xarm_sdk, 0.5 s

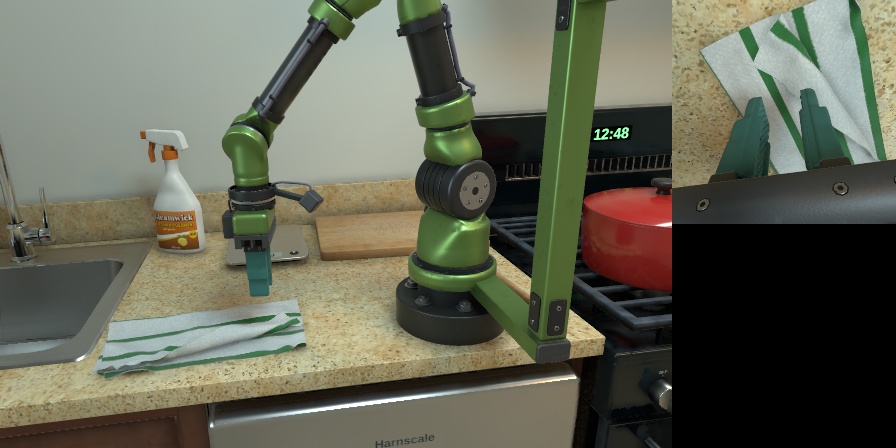R 291 -35 74, 0 1 -100, 14 99 1, 28. Camera 271 681 394, -13 -94 -31, -99 15 -4
arm.set_servo_cartesian([290.5, -35.4, 74.2, 179.7, -0.1, 172.0])
arm.set_gripper_position(250)

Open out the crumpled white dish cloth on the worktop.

arm.set_servo_cartesian([295.3, -33.5, 45.9, 179.8, 0.0, 195.2])
